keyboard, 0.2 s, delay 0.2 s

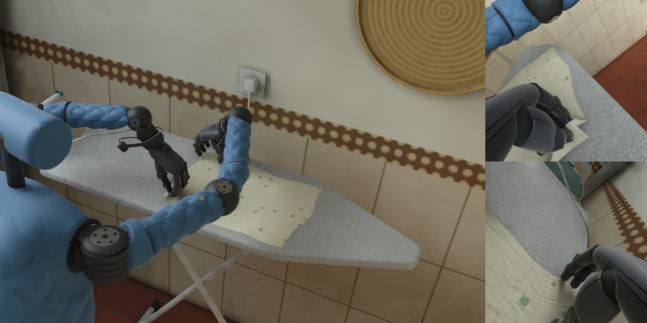R -26 1033 1539, 9 98 20, -82 -4 57, 57, tips 16 10 123, 27 83 125, 6 83 125, -16 83 121. L -137 1034 1354, 1 100 0, -91 1 42, 0, tips 17 -50 121, 25 -67 123, 6 -61 125, -14 -60 121. Camera 1930, 4 56 83, 100 -7 0

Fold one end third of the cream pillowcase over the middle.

R> f1 x1
